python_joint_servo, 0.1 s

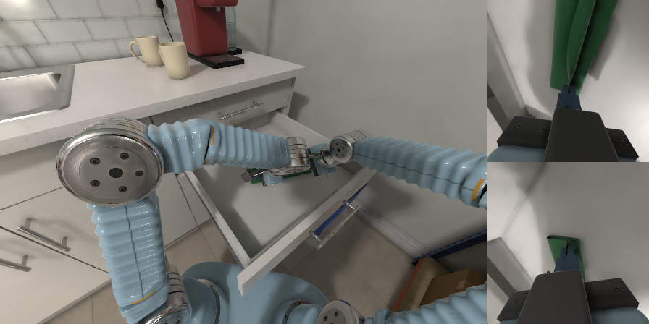R joints 25 7 41 116 -30 35 97, 518 -148 652, 48 21 -85, -78 -34 -53, 2. L joints -41 23 8 109 -52 73 8, 443 25 653, 42 34 -84, -78 -35 -53, 2. Torso joints 184. Camera 53 13 1092, 71 12 -69, 17 -99 0
right.servo_j([0.440, 0.124, 0.721, 2.027, -0.530, 0.609, 1.697])
right.gripper.move(0.002)
left.servo_j([-0.713, 0.397, 0.141, 1.911, -0.911, 1.273, 0.140])
left.gripper.move(0.002)
torso.move(0.184)

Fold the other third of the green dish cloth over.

right.servo_j([0.443, 0.121, 0.720, 2.031, -0.529, 0.598, 1.695])
right.gripper.move(0.020)
left.servo_j([-0.712, 0.400, 0.140, 1.908, -0.911, 1.273, 0.139])
left.gripper.move(0.020)
